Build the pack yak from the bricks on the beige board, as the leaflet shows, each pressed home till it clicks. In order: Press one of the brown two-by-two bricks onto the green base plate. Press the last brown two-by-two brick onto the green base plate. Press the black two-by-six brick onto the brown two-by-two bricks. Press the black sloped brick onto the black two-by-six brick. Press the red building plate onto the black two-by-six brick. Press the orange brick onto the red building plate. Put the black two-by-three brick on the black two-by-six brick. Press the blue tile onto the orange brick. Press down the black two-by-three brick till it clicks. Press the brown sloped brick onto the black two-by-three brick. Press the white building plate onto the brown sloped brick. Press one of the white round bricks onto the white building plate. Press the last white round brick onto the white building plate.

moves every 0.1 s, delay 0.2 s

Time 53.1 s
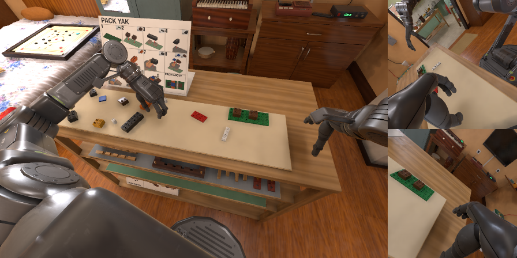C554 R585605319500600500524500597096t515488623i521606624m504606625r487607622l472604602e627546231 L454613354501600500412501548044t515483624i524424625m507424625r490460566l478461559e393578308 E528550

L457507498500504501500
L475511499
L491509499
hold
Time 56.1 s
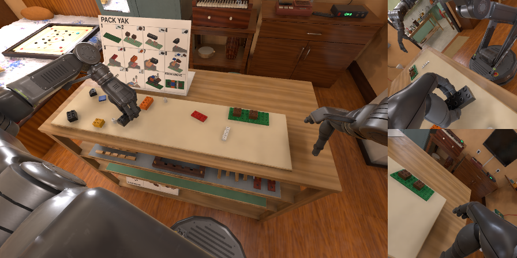C554 R585605319500600500524500597096t515488623i521606624m504606625r487607622l472604602e627546231 L432615353500600500415500553026t515474624i523433625m506433625r490459557l478459552e383564300 E528550

L509498499500497500500
L523498500500490500500
L541497502500481500500
L556496503500474500500
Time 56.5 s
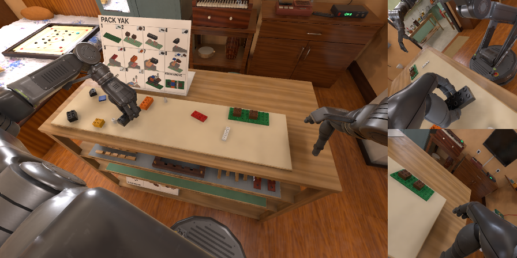C554 R585605319500600500524500597096t515488623i521606624m504606625r487607622l472604602e627546231 L433615353500600500414500552026t514474624i523433625m506433625r490458556l478458551e383565300 E528550

L566496503500469500500
L571497504501467500500
L572497504501467499500
L572496504501467499500
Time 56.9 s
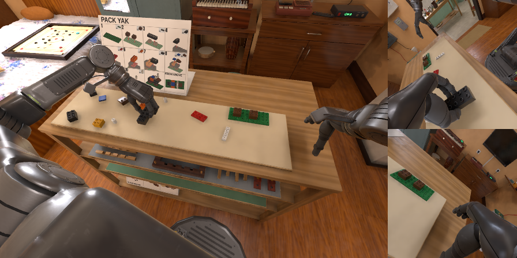C554 R585605319500600500524500597096t515488623i521606624m504606625r487607622l472604602e627546231 L453615355499600500402499522026t514474624i523433625m506433625r490458556l478458551e386570302 E528550

L572496503501467499500
L572495503501467499500
L572495503501467499500
L572495502501466499500
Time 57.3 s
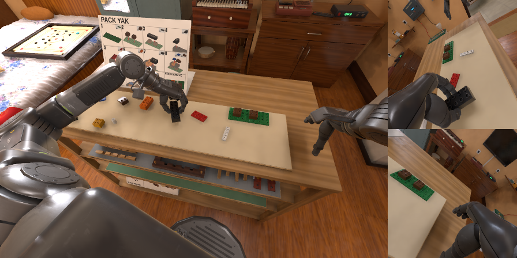C554 R585605319500600500524500597096t515488623i521606624m504606625r487607622l472604602e627546231 L481614357499600500402499478026t514474624i523433625m506433625r490458556l478458551e396581309 E528550

L571495501502466500500
L571496501502467500500
L571496502501467500500
L570497502501467500500
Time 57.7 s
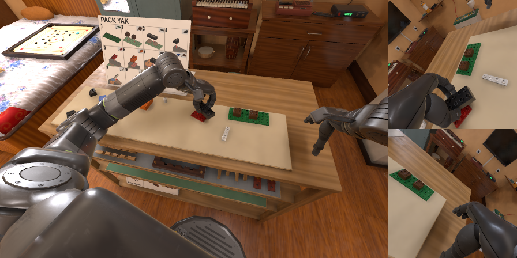C554 R585605319500600500524500597096t515488623i521606624m504606625r487607622l472604602e627546231 L508613358500600500422500438026t514474624i523433625m506433625r490458556l478458551e420593320 E528550

L565497502501468500500
L558497501501472500500
L541501501501480500500
L522511500501488500500
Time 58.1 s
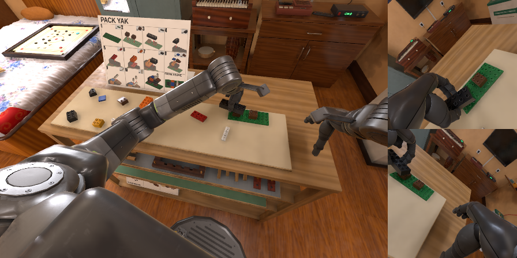C554 R585605319500600500524500597096t515488623i521606624m504606625r487607622l472604602e627546231 L536612359500600500456500410026t514474624i523433625m506433625r490458556l478458551e454597324 E528550

L507515500
hold
L499502500501500500500
hold
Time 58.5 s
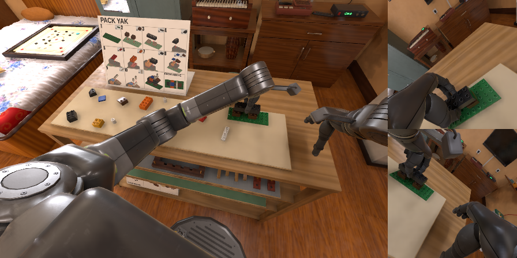C554 R585605318500600500524500597096t515488623i521606624m504606625r487607622l472604602e626546231 L547615360500600500475500403026t514474624i523433625m506433625r490458556l478458551e468597322 E528550

hold
hold
L499499499
L498500499
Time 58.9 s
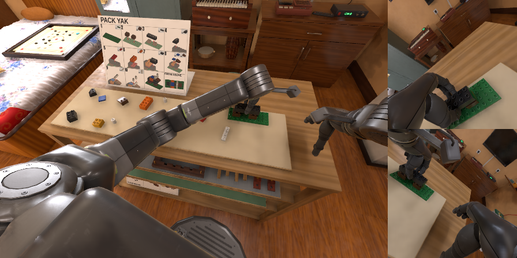C554 R585605319500600500524500597096t515488623i521606624m504606625r487607622l472604602e626546231 L547616360500600501475501403026t514474624i523433625m506433625r490458556l478458551e468597322 E528550

L498501500500499500500t501473491r500499500
L497502501501498500500
L498504501
L498505500
L499505500
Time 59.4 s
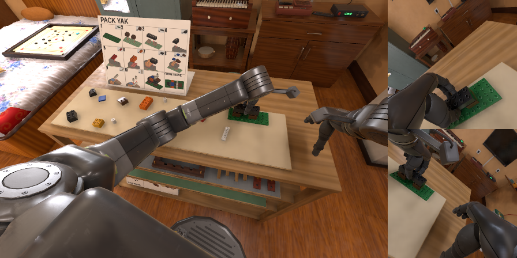C554 R585605318500600500524500597096t515488623i521606624m504606625r487607622l472604602e626546231 L547617360500600502476502403025t513474624i523433625m506433625r490457556l478458551e468597321 E528550

L498504500
hold
hold
L498500500
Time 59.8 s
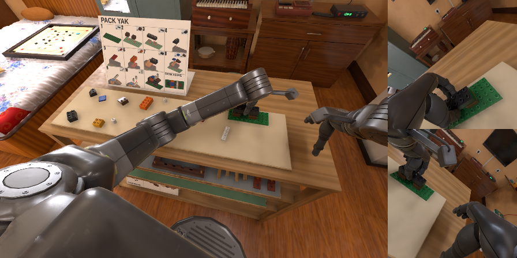C554 R585605319500600500524500597096t515488623i521606624m504606625r487607622l472604602e627546232 L547618360500600502476502403025t513474624i523434625m506433625r490457556l478458551e467598321 E528550

L498497500
L498497500499499500500
L498497499500498500500
L499500498
L499502498
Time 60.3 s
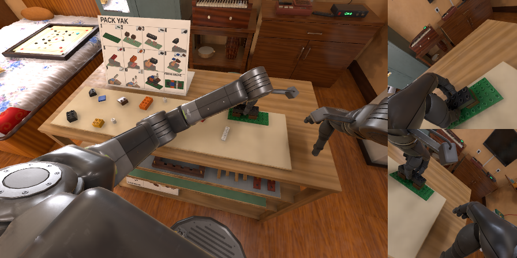C554 R585605319500600500524500597096t515488623i521606624m504606625r487607622l472604602e626546231 L546617360499600501477501403025t513474624i523434625m506433625r490457556l478458551e467598321 E528550

L499504499t504473490i499513496
L499505500
hold
hold
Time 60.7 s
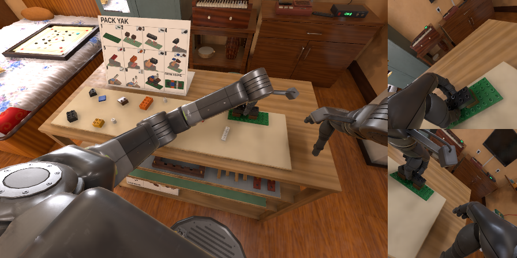C554 R585605319500600500524500597096t515488623i521606624m504606625r487607622l472604602e627546231 L547618360500600502478502402025t513474624i523434625m506433625r490457556l478458551e468598321 E528550

hold
L499500500
L499497500
L499496500
L500497499500499500500
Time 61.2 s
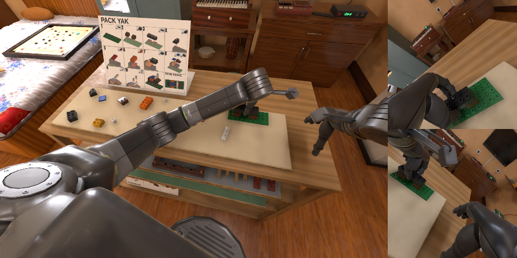C554 R585605319500600500524500597096t515488623i521606624m504606625r487607622l472604602e627546232 L547618360499600502478502402025t513474624i523434625m506433625r490457556l478458551e468598321 E528550

L500499498
L499503499
L498505500
L498505500
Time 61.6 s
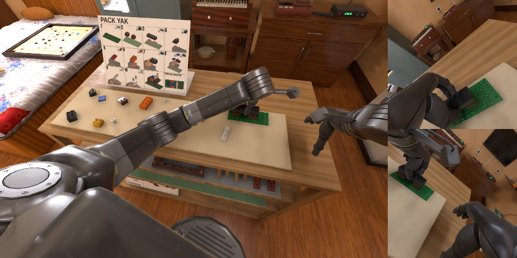C554 R585605318500600500524500597096t515488623i521606624m504606625r487607622l472604602e626546231 L547617360499600502479502402026t513474624i523434625m506433625r490457556l478458551e468598321 E528550

hold
hold
L499502500t503479494i499510497m500510496
L499501500t501493499i500503500m500504499
Lt500501500i500499500m500499500
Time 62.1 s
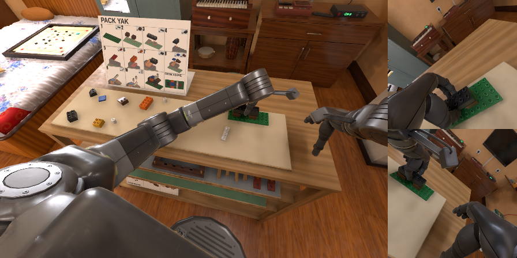C554 R585605319500600500524500597096t515488623i521606624m504606625r487607622l472604602e627546232 L547618360499600502479502402025t513474624i523434625m506433625r490457556l478458551e468598321 E528550

Lt500501500
Lt500501500i500498500m500498500
L498499499t500501500i500497500m500498500
L498493498t500505500i500494500m500494500r500501501l500501501
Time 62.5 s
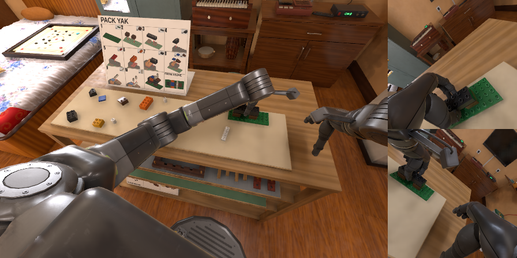C554 R585605319500600500524500597096t515488623i521606624m504606625r487607622l472604602e626546231 L547618360499600502479502402030t513477624i523432625m506432625r490457556l478458551e468598321 E528550

L498487498499500499500t501505500r500500503
L498483497t501503500r500501504l501502505
L498483496t502496500i500502500m500503500r500502509l501502508
L498487497499500500500t501489500i500509500m500510500
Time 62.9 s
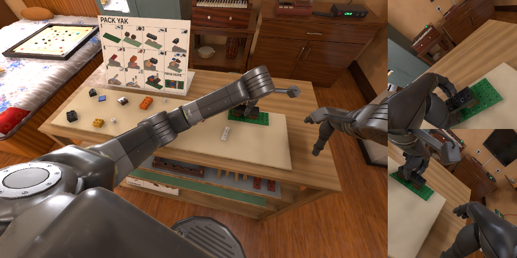C554 R585605318500600500524500597096t515488623i521606624m504606625r487607622l472604602e626546231 L546616360500600501479501402039t514481624i523427625m506426625r490458558l478459552e468598321 E528550

L498492499t501488500i500511500m500512500
L499496500t500490500i500511500m500512500
Lt500498500i500504500m500505500
L499503500t500498500i500504500m500505500
